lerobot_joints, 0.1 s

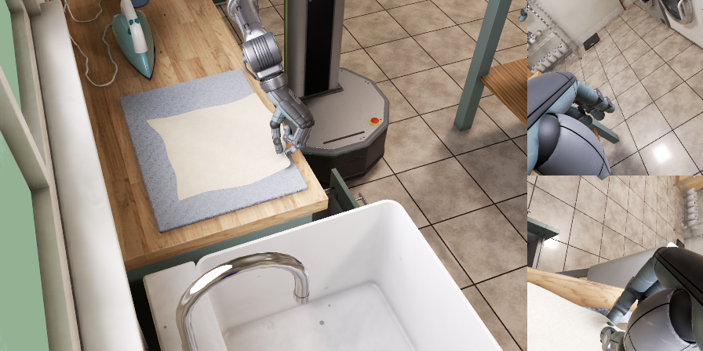R joints 39 30 52 42 -65 -77, 798 -488 897, 23 -40 -89, 53 81 -23, 0, tips 19 45 145, 20 66 146, 7 52 86, -12 48 77, -26 47 70. L joints 32 13 97 9 -91 10, 729 265 1006, 0 0 -100, -100 0 0, 114, tips 18 13 147, 25 -124 148, 5 -124 149, -15 -125 145, -33 -123 122. Torso joints 869. Camera 1721 -848 1879, -64 21 -73, 34 94 -3
{"right_j1.pos": 39.5, "right_j2.pos": 30.1, "right_j3.pos": 51.6, "right_j4.pos": 42.1, "right_j5.pos": -65.0, "right_j6.pos": -77.3, "right_grip.pos": 0, "right_thumb_x.pos": 18.8, "right_thumb_y.pos": 45.4, "right_thumb_z.pos": 145.4, "right_index_x.pos": 19.6, "right_index_y.pos": 65.6, "right_index_z.pos": 146.3, "right_middle_x.pos": 7.3, "right_middle_y.pos": 51.7, "right_middle_z.pos": 86.4, "right_ring_x.pos": -11.9, "right_ring_y.pos": 48.0, "right_ring_z.pos": 77.0, "right_little_x.pos": -25.6, "right_little_y.pos": 46.8, "right_little_z.pos": 69.7, "left_j1.pos": 32.3, "left_j2.pos": 12.9, "left_j3.pos": 96.9, "left_j4.pos": 9.3, "left_j5.pos": -90.8, "left_j6.pos": 10.2, "left_grip.pos": 100, "left_thumb_x.pos": 17.9, "left_thumb_y.pos": 12.6, "left_thumb_z.pos": 147.0, "left_index_x.pos": 25.1, "left_index_y.pos": -124.1, "left_index_z.pos": 148.4, "left_middle_x.pos": 4.8, "left_middle_y.pos": -124.5, "left_middle_z.pos": 149.1, "left_ring_x.pos": -14.9, "left_ring_y.pos": -125.3, "left_ring_z.pos": 144.6, "left_little_x.pos": -33.4, "left_little_y.pos": -122.9, "left_little_z.pos": 122.4, "t1.pos": 868.6}

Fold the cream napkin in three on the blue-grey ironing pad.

{"right_j1.pos": 39.4, "right_j2.pos": 30.1, "right_j3.pos": 51.5, "right_j4.pos": 42.3, "right_j5.pos": -64.9, "right_j6.pos": -77.5, "right_grip.pos": 9, "right_thumb_x.pos": 17.3, "right_thumb_y.pos": 35.0, "right_thumb_z.pos": 148.3, "right_index_x.pos": 17.8, "right_index_y.pos": 75.5, "right_index_z.pos": 149.4, "right_middle_x.pos": 7.2, "right_middle_y.pos": 51.6, "right_middle_z.pos": 89.0, "right_ring_x.pos": -12.2, "right_ring_y.pos": 47.5, "right_ring_z.pos": 79.1, "right_little_x.pos": -25.3, "right_little_y.pos": 46.7, "right_little_z.pos": 71.6, "left_j1.pos": 32.3, "left_j2.pos": 12.9, "left_j3.pos": 96.9, "left_j4.pos": 9.3, "left_j5.pos": -90.8, "left_j6.pos": 10.2, "left_grip.pos": 100, "left_thumb_x.pos": 17.9, "left_thumb_y.pos": 12.6, "left_thumb_z.pos": 147.0, "left_index_x.pos": 25.1, "left_index_y.pos": -124.1, "left_index_z.pos": 148.4, "left_middle_x.pos": 4.8, "left_middle_y.pos": -124.5, "left_middle_z.pos": 149.1, "left_ring_x.pos": -14.9, "left_ring_y.pos": -125.3, "left_ring_z.pos": 144.6, "left_little_x.pos": -33.4, "left_little_y.pos": -122.9, "left_little_z.pos": 122.4, "t1.pos": 868.6}
